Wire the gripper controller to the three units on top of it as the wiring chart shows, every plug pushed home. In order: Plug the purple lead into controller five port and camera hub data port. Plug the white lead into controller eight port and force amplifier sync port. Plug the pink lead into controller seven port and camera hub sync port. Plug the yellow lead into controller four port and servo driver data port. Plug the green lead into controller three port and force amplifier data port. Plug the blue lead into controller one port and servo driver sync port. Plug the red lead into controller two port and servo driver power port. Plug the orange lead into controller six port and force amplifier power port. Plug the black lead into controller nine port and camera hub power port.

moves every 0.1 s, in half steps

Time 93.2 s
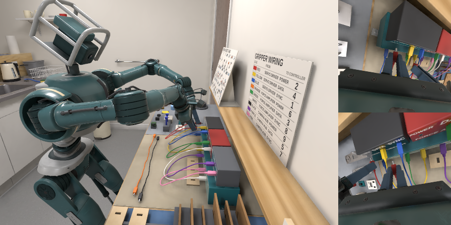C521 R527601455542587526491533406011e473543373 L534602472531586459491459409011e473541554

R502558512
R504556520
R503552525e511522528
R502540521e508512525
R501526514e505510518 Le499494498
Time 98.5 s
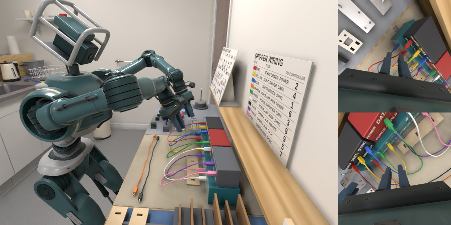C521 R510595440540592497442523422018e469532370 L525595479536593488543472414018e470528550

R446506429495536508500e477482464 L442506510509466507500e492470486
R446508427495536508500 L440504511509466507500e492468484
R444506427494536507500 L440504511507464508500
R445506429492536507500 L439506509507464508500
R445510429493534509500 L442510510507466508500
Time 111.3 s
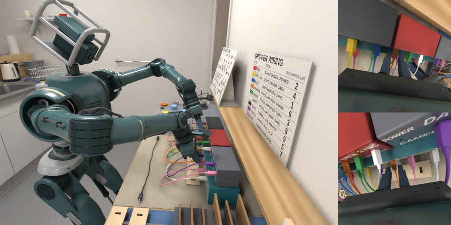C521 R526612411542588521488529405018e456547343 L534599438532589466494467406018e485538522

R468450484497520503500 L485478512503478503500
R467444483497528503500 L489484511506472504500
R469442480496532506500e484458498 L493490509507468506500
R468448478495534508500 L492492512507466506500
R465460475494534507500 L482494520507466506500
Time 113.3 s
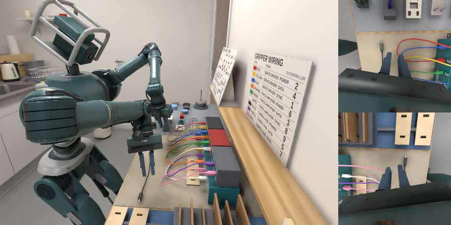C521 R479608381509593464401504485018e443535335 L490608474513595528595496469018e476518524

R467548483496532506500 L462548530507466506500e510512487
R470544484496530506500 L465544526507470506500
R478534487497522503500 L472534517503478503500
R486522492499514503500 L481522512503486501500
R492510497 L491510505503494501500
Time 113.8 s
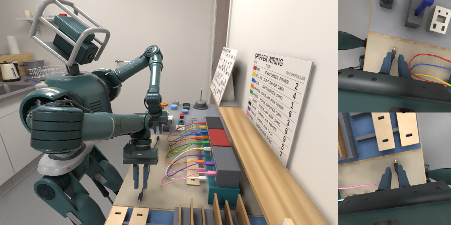C521 R473617378498592461400500506018e444540335 L482617480504594534599500490018e478521522

hold
R500500500500500500500
hold
hold
R500506500500502500500 L500508500
R500516500 L501516502
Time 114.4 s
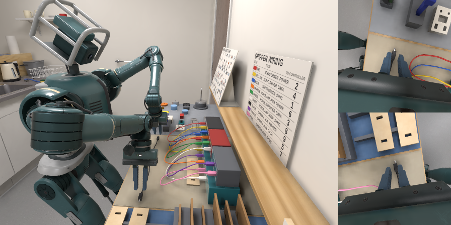C521 R473618378497592461400500507018e445540335 L482618480503594534599500490018e479522522

R501524502500504500500 L500524500498502501500
R501530502500506500500 L500530500
R500528500e512508508 L500528500500502500500
R500524500 L500524500
R500518500 L500518500
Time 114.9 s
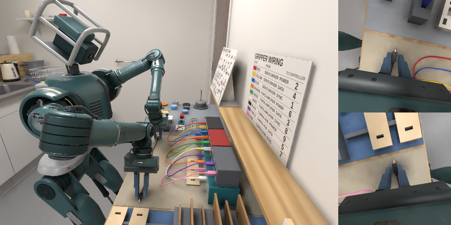C521 R473625378496592461400500510018e447543336 L483625480504594534599500489018e481526520

R500512500 L500512500
hold
hold
R500502500500500500482 L500502500500500500482
R500500500 L500500500
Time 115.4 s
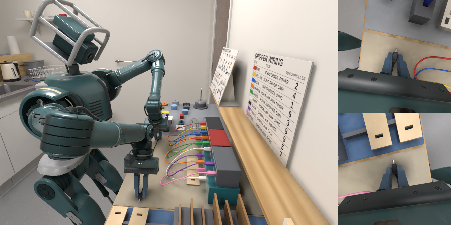C521 R473626378496592461400500510012e448543336 L482626480504594534599500489011e481527520

hold
hold
hold
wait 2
R501490502 L499490498
R500476504500496500500 L500476496500504500500
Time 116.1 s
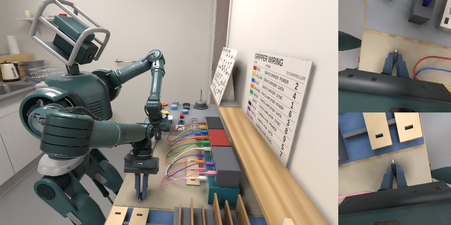C521 R473625378496592461400500510011e448543336 L482625480504594534599500489011e481526520

R498460507502490499500 L497460493497510499500
R500448511501484497500 L498448488497516497500
R504446511501478497500 L502446478496524495500e479464502
R507450508503472497500 L507450469494530496500
R517462500503470497500 L517462457494534496500
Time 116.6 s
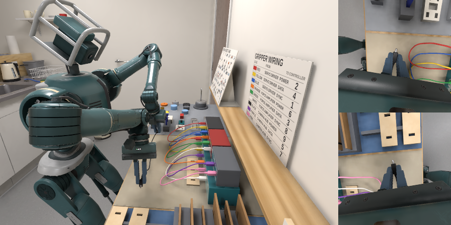C521 R474612380505593463400502492011e443537334 L483612475512595529595496470011e476518522

R525474492503470497500e476488488 L527472447493534494500
R532482488503468497500 L534482439493534494500
R535484484502468495500 L537486436493534494500
R535484484504468494500 L537486436493534494500
R535484486504468494500 L537484436493536494500
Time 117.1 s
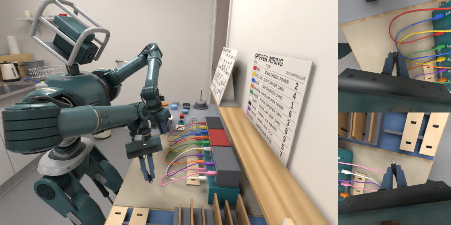C521 R482606377519593470407506463011e435537330 L492607458525595517580489442011e477518515

R534484487502470495500 L536486437492536495500
R533486485503470497500 L537486436492534495500
R533486485503468497500 L537484436493534494500e504506477
R533484485502468495500 L535484435493534494500e504506477
R534484487504468494500 L536484437493534492500e505512481
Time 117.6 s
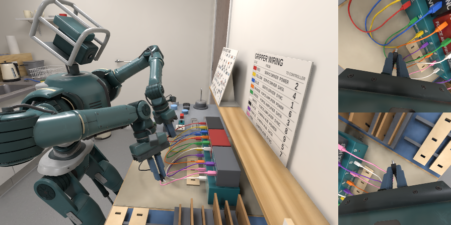C521 R492602373530593479423511437011e428540326 L502602441533595501556481419011e479521509

R534484487504468494500 L536486437491534493500e508516482
R534484487502468495500 L535484435492534495500e508516482
R532484488503468497500 L536484437493534494500
R531484486503468497500 L536484437493534494500
R531484486504468494500 L535484435493534494500
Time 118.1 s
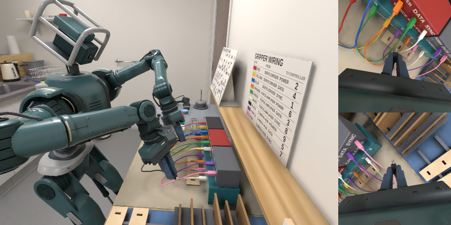C521 R501598369538592493446516417011e423542323 L512598423535592483526473407011e481526503

R532486488504470494500 L533484436492534495500
R532484488502470495500 L533486436492534495500
R534486489503468497500 L535494441493532494500
R536490493503468497500 L535502446495526493500
R539494500502470495500e516492507 L535516457496518495500
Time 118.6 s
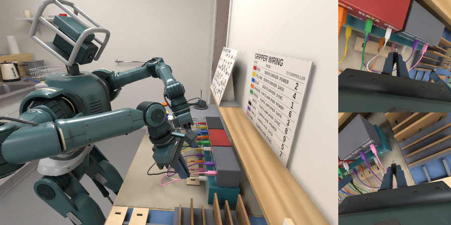C521 R509594366541591507471520406011e422544323 L521596407532589468498467406011e484535495

R540496504502474495500 L533528468497510499500
R532500505501480497500 L524528480
R521502505501486497500 L517520489
R510500503 L509510496499500498500
hold
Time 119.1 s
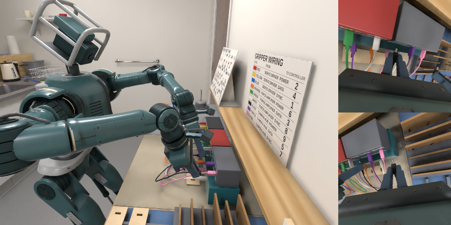C521 R517594367541590517490523403011e427543324 L528602401531588465491466406011e484542490

R500500500500500500500
R500500500
hold
R501504502
R505512507
R506526510
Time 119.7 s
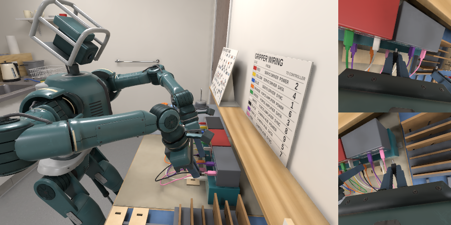C521 R518595368541590517491523403011e427543325 L528602401531588465491466406011e484542490

R506544510
R505556513
R503558514
R504556520500500500500
R505554528e526504511
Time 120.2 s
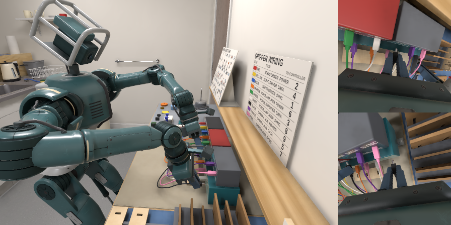C521 R519609372541590517491523403011e432546326 L528602401531588465491466406011e484542490

R503546531
R503532525
R501520514
R500508506
hold
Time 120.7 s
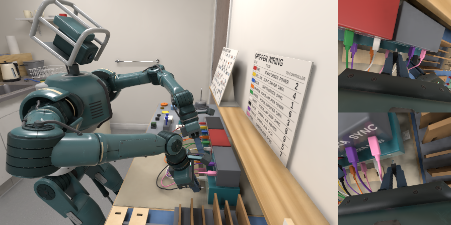C521 R520617377541590517491523403011e436547328 L528602401531588465491466406011e484542490

hold
R508500499 L508502499
R516500498 L516502498
R520500496 L520500496
R518500497 L518500497
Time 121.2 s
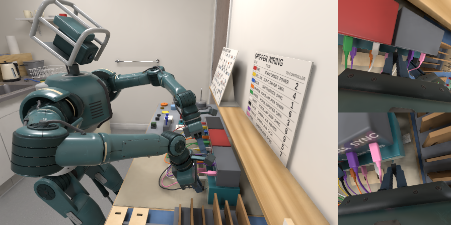C521 R523617377541590517491523403011e438547329 L531602400531588465491466406011e484543488

R516498498 L516500498
R520500496 L519500499
R525500497 L525500497
R528502495 L529500497
R526502496
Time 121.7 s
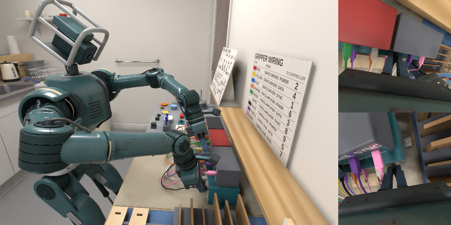C521 R525617377540590517491522403011e441547331 L533602400529589465491466406011e484546486

hold
hold
R508502499 L508500499
R498502501 L500502500
R498502501 L498502501
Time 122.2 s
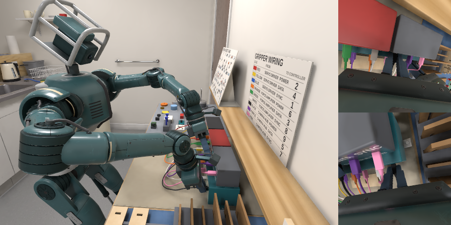C521 R525617377541590517491522403011e440547330 L533602400531588465491466406011e484545487

R498502501
R498502501501500502500
hold
hold
R500502500501500502510 L500500500500500500510
R501502497501500502507 L503500501500500500507
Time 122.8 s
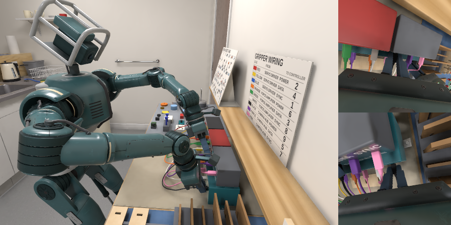C521 R525618377541590517491523403016e440548330 L533602400531588464491465407015e484545487

hold
L500500500
hold
hold
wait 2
R496492500 L494492502
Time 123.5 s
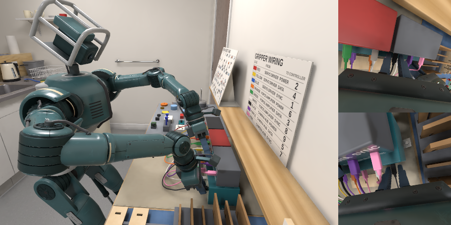C521 R525618377541590517491523403018e440548330 L533602400531588464491465407018e484545487

R486480497 L490484506
R474460493498500501500 L485476510503500501500
R466444490 L482474514504500500500
R459428488e457474484 L484476515504500500500
R455422490499498503500e456476485 L486478518506500500500
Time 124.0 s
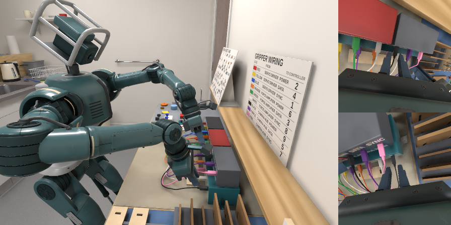C521 R519607375541590516490522403018e432544326 L530597403531589466491467406018e484540491

R456430498497498503500 L477482530506500500500
R459446505497500503500 L472484550506500500500e498462546
R462464517497500503500 L463484570508500499500
R463476525497500503500 L456484586508500499500
R464484529497500503500 L452486592506500500500
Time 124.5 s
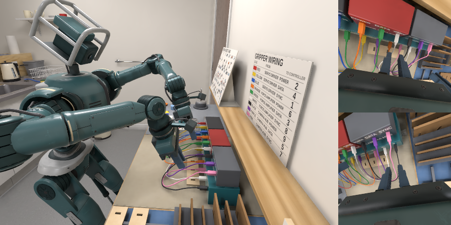C521 R507591377538591514491519402018e425541324 L521591419532591473491474404018e483529505

R466486528497500503500 L451486594507500502500
R466484528496500501500 L451486594509500501500
R465484531496500501500 L451484594508500499500
R465486531497498503500 L451484594508500499500e468474583
R466486528497498503500 L451486594509500501500e463478581
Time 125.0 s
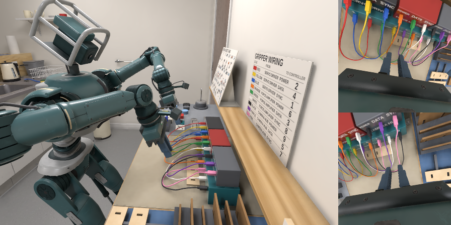C521 R498588384537592511490516402018e424538324 L508587442533592478491480403018e477522529

R466486528 L453486589509500501500e461486577
R470486527499500503500 L458488581507500502500e463494570
R478490519 L468490562
R485494512499500503500 L479494540504500500500
R493498505 L490498519
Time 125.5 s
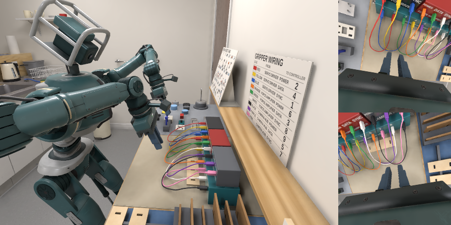C521 R490584391535593510490514401018e424536326 L497584464533593483490485402018e468520546

R498500501
hold
L500500500
hold
hold
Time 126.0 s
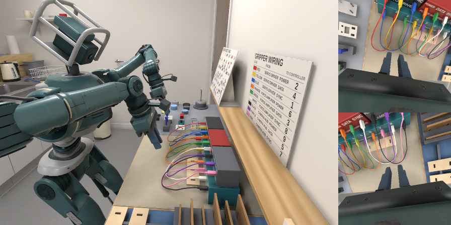C521 R489584391535593510490514401018e424536326 L496584464533593484490486401018e467520547

hold
hold
hold
hold
hold
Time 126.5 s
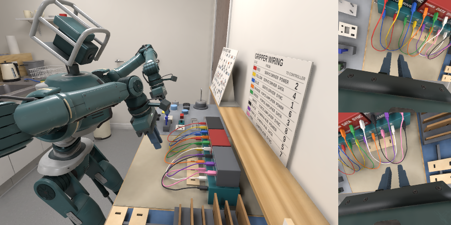C521 R489584391535593510490514401018e424536326 L496584464533593484491486401018e467520547

done
